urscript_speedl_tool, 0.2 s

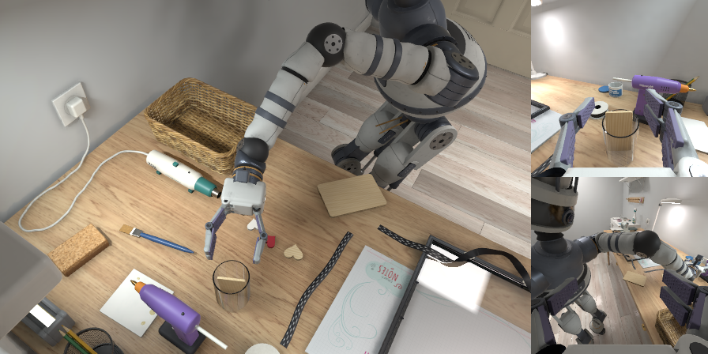R 77 497 972, 62 34 -71, -75 -1 -66, 120. L -45 715 386, -14 14 -98, -99 1 14, 78. Camera 858, 2 78 62, 100 -2 0

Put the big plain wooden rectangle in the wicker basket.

speedl(in_tool([0.000, 0.000, 0.000, 0.00, 0.00, 0.00]), a=5) # right
rq_move(0) # right
speedl(in_tool([0.117, -0.001, -0.140, -0.02, -0.08, -0.14]), a=5) # left
rq_move(89) # left
